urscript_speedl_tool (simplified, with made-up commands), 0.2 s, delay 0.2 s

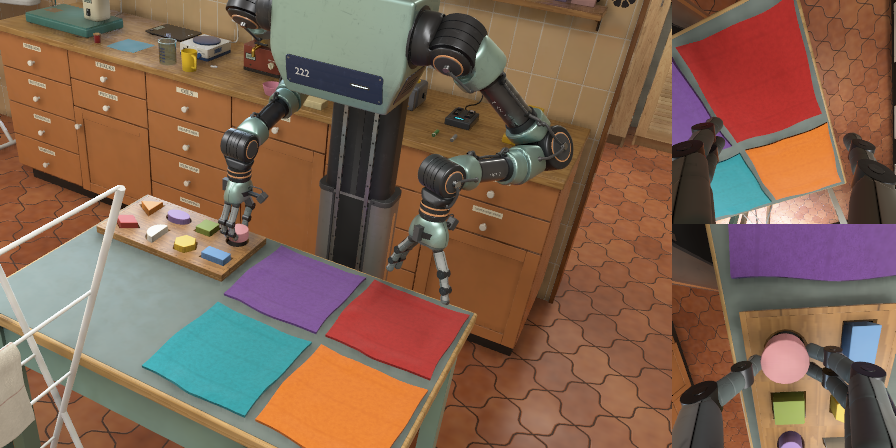R -169 933 1485, 0 100 0, -45 0 -89, 44, tips 0 -31 145, 12 31 147, -12 30 146. L 246 813 1145, -5 99 -10, 63 -5 -78, 126, tips 0 75 145, 12 -74 147, -12 -74 147. Base. Camera 1811, 5 52 85, 100 -9 0

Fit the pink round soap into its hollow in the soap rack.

right: speedl(in_tool([-0.001, 0.002, 0.004, -0.01, 0.01, 0.00]), a=5)
right: rq_move(196)
right: set_thumb([0.000, 0.000, 0.000])
right: set_index([0.000, 0.000, 0.000])
right: set_middle([0.000, 0.000, 0.000])
left: speedl(in_tool([0.000, 0.000, 0.000, 0.00, 0.00, 0.00]), a=5)
left: rq_move(0)
left: set_thumb([0.000, 0.000, 0.000])
left: set_index([0.000, 0.000, 0.000])
left: set_middle([0.000, 0.000, 0.000])
set_base([0.000, 0.000, 0.00])
